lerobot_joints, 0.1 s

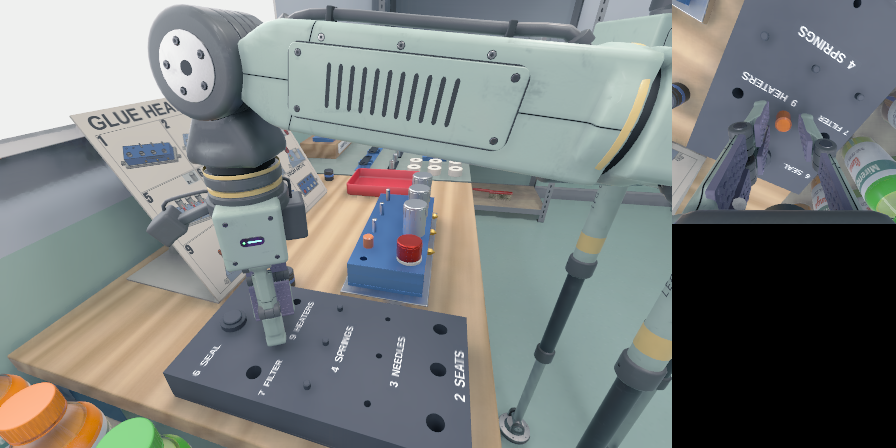R joints -94 104 81 93 -105 -99 149, 591 378 27, 0 0 -100, -50 86 0, 29. Torso joints 588. Base. Camera 434 593 277, 30 -82 -48, -95 -31 -6
{"j1.pos": -93.9, "j2.pos": 104.4, "j3.pos": 80.6, "j4.pos": 92.6, "j5.pos": -104.8, "j6.pos": -98.6, "j7.pos": 148.8, "grip.pos": 24, "t1.pos": 587.7, "forward.pos": 0.0, "left.pos": 0.0, "turn_left.pos": 0.0}

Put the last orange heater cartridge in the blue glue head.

{"j1.pos": -94.0, "j2.pos": 104.1, "j3.pos": 80.8, "j4.pos": 92.9, "j5.pos": -104.5, "j6.pos": -98.4, "j7.pos": 148.6, "grip.pos": 24, "t1.pos": 587.7, "forward.pos": 0.0, "left.pos": 0.0, "turn_left.pos": 0.0}
